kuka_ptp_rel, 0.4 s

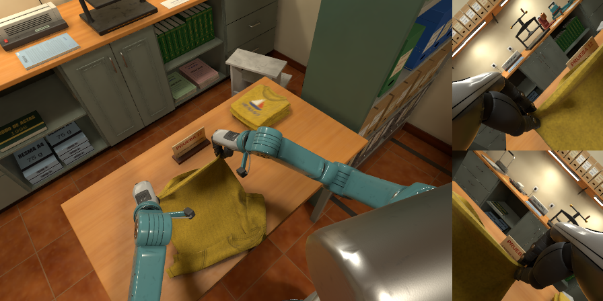R joints 49 19 -32 109 14 -83 30, 600 -126 183, 30 5 -95, 94 15 31, 0, tips 16 34 125, 21 48 125, 4 45 124. L joints 52 24 -37 108 18 -80 34, 603 128 183, 30 -5 -95, -94 17 -31, 0, tips 15 -36 125, 22 -50 126, 3 -47 126. Torso joints 284. Base. Camera 169 175 880, 48 -37 -80, -66 -75 -5

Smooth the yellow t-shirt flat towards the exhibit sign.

R: PTP_REL {A1 1.83, A2 1.80, A3 1.08, A4 13.01, A5 -0.30, A6 -6.66, A7 2.60}
L: PTP_REL {A1 0.77, A2 2.47, A3 2.74, A4 13.53, A5 0.03, A6 -5.99, A7 2.23}
